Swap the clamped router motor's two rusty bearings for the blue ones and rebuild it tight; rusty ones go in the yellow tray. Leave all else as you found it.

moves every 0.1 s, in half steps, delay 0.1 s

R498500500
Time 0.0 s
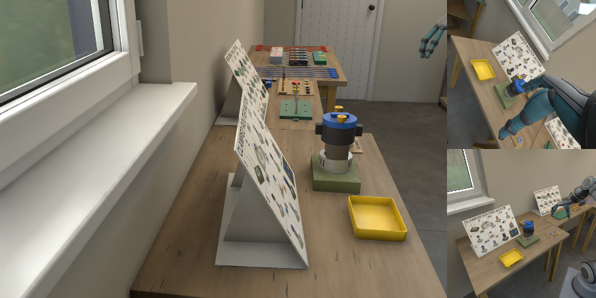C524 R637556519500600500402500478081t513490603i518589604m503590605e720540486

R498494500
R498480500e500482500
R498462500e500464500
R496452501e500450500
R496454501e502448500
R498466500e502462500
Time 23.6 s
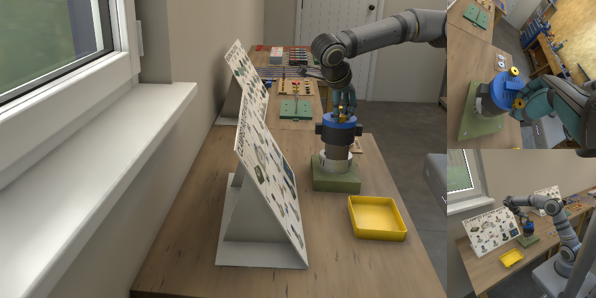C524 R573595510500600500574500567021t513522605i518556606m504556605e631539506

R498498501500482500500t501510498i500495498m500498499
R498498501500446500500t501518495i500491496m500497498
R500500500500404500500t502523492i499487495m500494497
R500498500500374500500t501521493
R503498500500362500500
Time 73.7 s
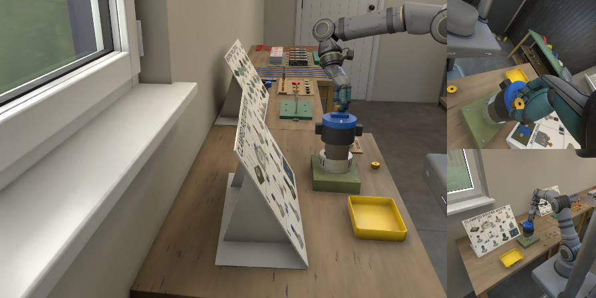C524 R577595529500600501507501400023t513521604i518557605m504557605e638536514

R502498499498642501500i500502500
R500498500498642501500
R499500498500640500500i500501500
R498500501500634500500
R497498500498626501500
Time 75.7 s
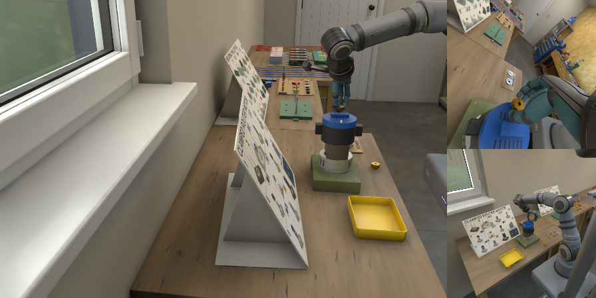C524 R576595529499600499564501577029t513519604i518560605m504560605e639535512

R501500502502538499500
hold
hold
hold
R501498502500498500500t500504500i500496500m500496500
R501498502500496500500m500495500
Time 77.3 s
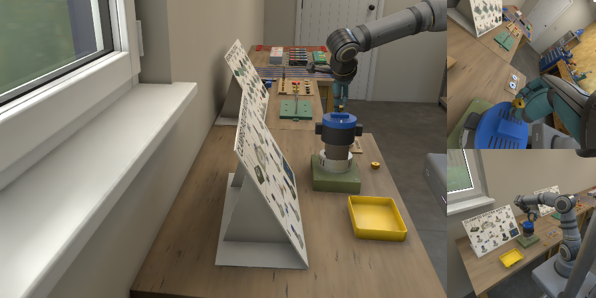C524 R576595529500600500534501594017t514524604i517554605m503553605e646531510

R502498499500360500500t500518494
R502498499500362500500
R502498499501370502500
R502498499501380502500
R503496500500390503500
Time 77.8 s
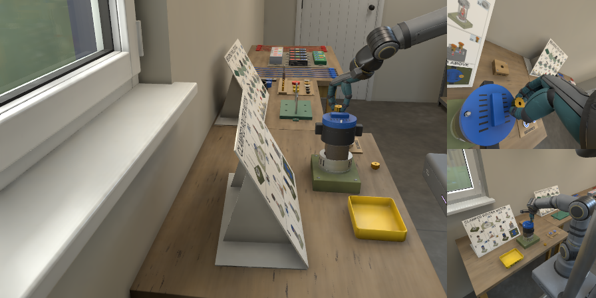C524 R576595528501600499436501577017t515524604i518554605m503553605e669527498

R501496502500394503500
R501498502498396501500
R501498502498392501500t498517495
R501498502498386501500
R501498502498376501500
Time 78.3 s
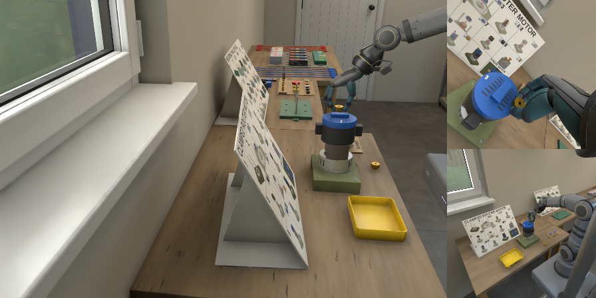C524 R577595528501600501401501515017t515525604i518555605m503554605e673527502

R501498502498368501500
R500498503498362501500
R500498503497360500500
R500498503497358500500
R500498503497358500500
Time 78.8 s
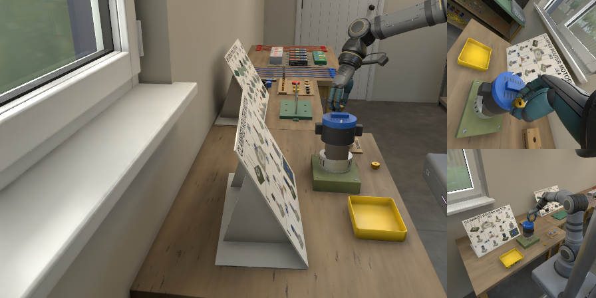C524 R577595528500600502438501421017t513525604i518554605m503554605e654529509

R500498503497358500500
R500498503499358498500
R500498503499380498500
R498498501499426498500
R500498500499468498500
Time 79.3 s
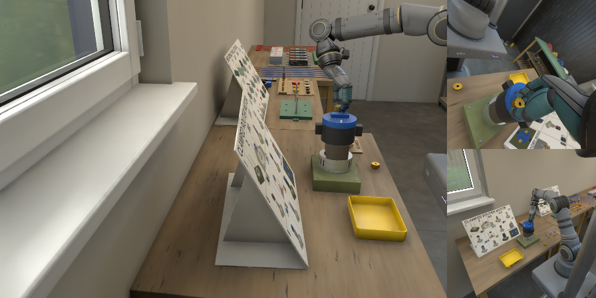C524 R577595529499600501536501407017t513524604i518554605m503554605e633539515

hold
hold
hold
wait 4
R502498499500504500500t499510497i500493498m500495498
R502498499500514500500t500501500i500499500m500499500
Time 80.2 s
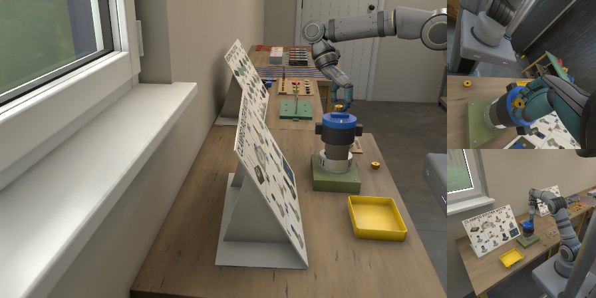C524 R577595529500600500549500413017t513524605i518554605m503554605e631541516

R502498499500554500500t500499500i500501500m500501500
R499498498500596500500t500499500i500502500m500502500
R500498500500626500500t500499500i500502500m500503500
R500498500498638501500t500499500i500503500m500503500
R502498499498640501500t500497500i500504500m500505500
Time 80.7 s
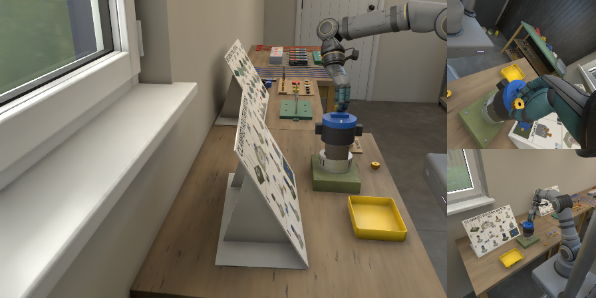C524 R577595528500600501494501400023t513521605i518556605m503556606e638536514

R499498498498642501500
R500498500500642500500
R500498500500640500500
R498500501500634500500
R497500500500626503500
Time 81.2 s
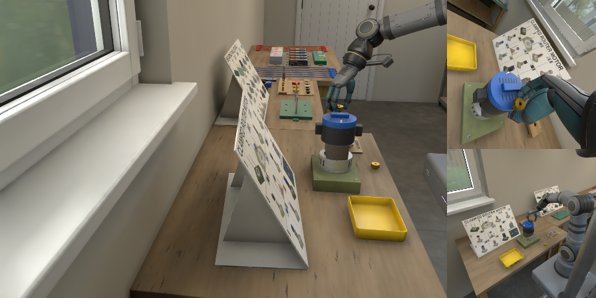C524 R577595528501600500410501456029t513518605i518560605m503561606e663527507

R496498501500618503500
R496496501500610503500
R494496502501608502500
R494498502501608502500
R495500504501612502500
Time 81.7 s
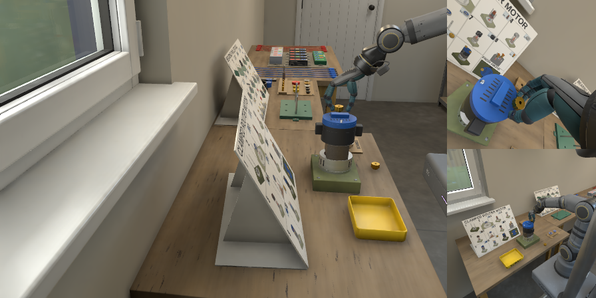C524 R577595528501600500408501539030t513518605i518560605m503561606e674527500

R495500504501618502500
R495498504501628502500
R495496504501636502500
R496496505501642502500
R498498504501642502500
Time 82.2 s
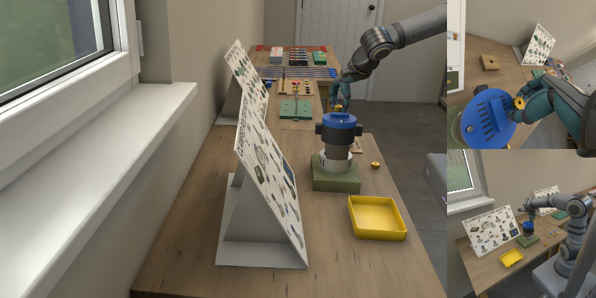C524 R576594528501600499476501597030t513518605i518560605m503561606e663527501

R501500504503642500500
R502502503502642499500
R502502503500642497500
R502502503500622497500
R502500503500576497500
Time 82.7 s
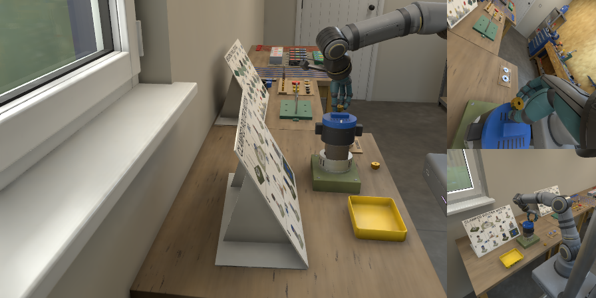C524 R576594528499600499573501568030t513518605i518560605m503561606e639535512

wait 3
R500500500500500500500
hold
hold
R498498501500498500500t500507500i500496501m500494500
hold
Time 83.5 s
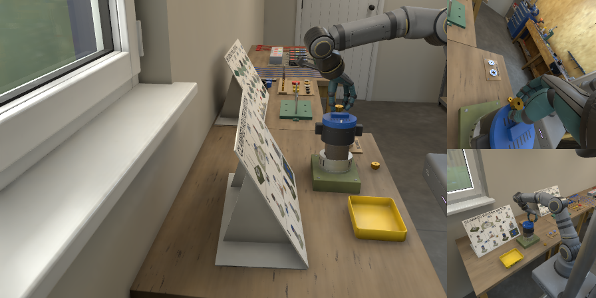C524 R577595528500600500587500549030t513518605i518560605m503561606e633539514

R498500501500496500500t500507500i500495500m500494500
R501500502500494500500t500501499i500493499m500494499
R501500502500492500500i500497499m500494499
R501500502500482500500t501508498i500496499m500499499
R497500500500446500500t501517496i499492498m500498499e531480495
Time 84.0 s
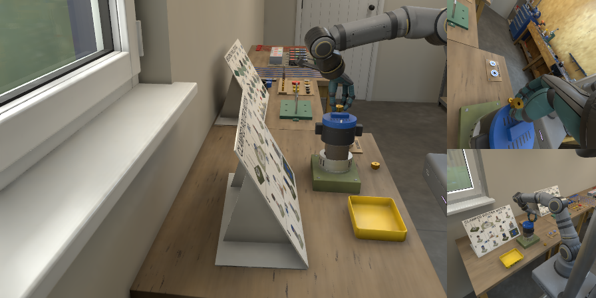C524 R577595529500600500585500552020t513521605i518555606m503553605e633539514

R497498500500404500500t502522494i499489497m501496498
R500498500500374500500i499488496m501495498
R500498500500362500500t501519494i499487496m501494498
R500498500500360500500t501520493i499486495m500493497
R500498500500360500500t501521492i499485495
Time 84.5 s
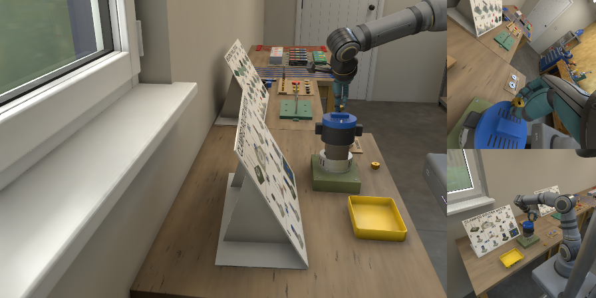C524 R576595528500600499534501594017t513525605i518555606m503554605e646531510

R502500499500360500500
R502500499501360502500
R502498499501370502500
R500498500500380503500
R500498500500390503500t500519493m501492497
